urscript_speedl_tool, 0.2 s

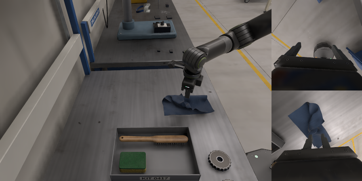R 211 553 626, 8 98 20, 44 -22 87, 30. L 596 553 -88, 0 100 0, -69 0 72, 110. Camera 1547, -3 65 76, 100 5 0

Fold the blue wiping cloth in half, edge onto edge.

speedl(in_tool([0.030, 0.058, 0.017, 0.52, -0.11, 0.42]), a=5) # right
rq_move(185) # right
speedl(in_tool([0.000, 0.000, 0.000, 0.00, 0.00, 0.00]), a=5) # left
rq_move(0) # left
